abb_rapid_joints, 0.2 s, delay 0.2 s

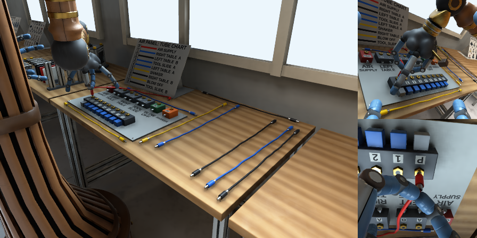R joints -54 -3 -8 102 -4 -93 11, 309 160 91, 11 6 -99, 63 77 11, 0, tips 0 -9 162, 121 0 175, 0 9 164, -121 0 174. L joints 13 -56 33 98 126 -90 34, 122 298 244, 84 -55 2, -19 -26 95, 195, tips 0 110 179, 110 0 179, 0 -109 179, -109 0 179. Torso joints 622. Camera -220 -1006 505, 63 64 -44, 72 -70 0
T_ROB_R: MoveAbsJ [-54.2,-3.2,-7.9,101.7,-4.2,-92.5,10.8], vmax, fine, tool0;
T_ROB_R: g_MoveTo 0.0;
T_ROB_R: Set_thumb [0.0,-9.3,162.5];
T_ROB_R: Set_index [121.1,-0.1,174.6];
T_ROB_R: Set_middle [0.1,8.5,163.5];
T_ROB_R: Set_ring [-120.9,-0.1,174.1];
T_ROB_L: MoveAbsJ [13.0,-55.7,33.0,97.8,125.9,-89.8,33.5], vmax, fine, tool0;
T_ROB_L: g_MoveTo 195.4;
T_ROB_L: Set_thumb [0.0,109.8,178.6];
T_ROB_L: Set_index [110.1,0.0,178.6];
T_ROB_L: Set_middle [0.0,-109.4,179.4];
T_ROB_L: Set_ring [-109.3,0.0,179.3];
Set_torso [622.4];

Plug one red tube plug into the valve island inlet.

T_ROB_R: MoveAbsJ [-54.2,-3.1,-7.9,101.2,-4.2,-92.2,10.8], vmax, fine, tool0;
T_ROB_R: Set_thumb [0.0,-6.3,160.3];
T_ROB_R: Set_index [121.8,-0.2,174.0];
T_ROB_R: Set_middle [0.1,3.3,159.8];
T_ROB_R: Set_ring [-121.4,-0.1,174.0];
T_ROB_L: Set_thumb [0.0,110.3,178.7];
T_ROB_L: Set_index [110.2,0.0,178.5];
T_ROB_L: Set_middle [0.0,-109.8,179.2];
T_ROB_L: Set_ring [-109.9,0.0,179.5];
